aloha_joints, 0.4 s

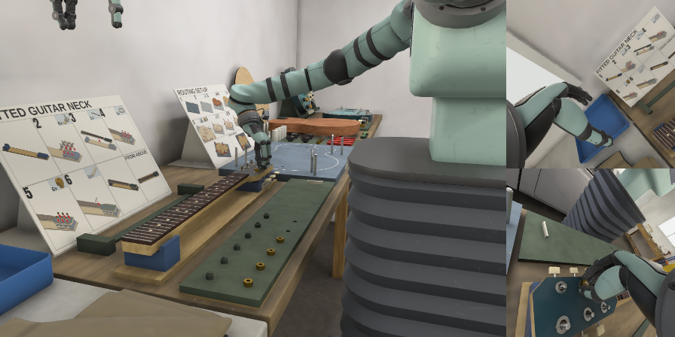R joints 48 48 -53 55 141 -117 -86, 441 -324 58, 0 0 -100, -71 70 0, 8, tips 13 27 104, 20 49 105, 6 48 105. L joints 77 75 -53 110 101 -95 82, 502 254 389, 0 0 -100, -100 0 0, 70, tips 12 2 105, 18 -80 105, 3 -81 105. Torso joints 385. Base. Camera 77 774 329, 32 -92 -24, -94 -33 0
[1.341, 1.315, -0.932, 1.923, 1.767, -1.655, 1.431, 0.87, 0.012, 0.002, 0.105, 0.018, -0.080, 0.105, 0.003, -0.081, 0.105, 0.846, 0.831, -0.929, 0.958, 2.463, -2.049, -1.507, 0.11, 0.013, 0.027, 0.104, 0.020, 0.049, 0.105, 0.006, 0.048, 0.105, 0.385, 0.000, 0.000, 0.000]

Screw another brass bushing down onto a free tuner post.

[1.338, 1.315, -0.932, 1.924, 1.764, -1.652, 1.430, 0.87, 0.012, 0.002, 0.105, 0.017, -0.080, 0.105, 0.003, -0.081, 0.105, 0.631, 1.039, -0.837, 1.285, 2.309, -1.377, -1.131, 0.00, 0.014, 0.036, 0.102, 0.019, 0.046, 0.104, 0.005, 0.045, 0.103, 0.386, 0.000, 0.000, 0.000]
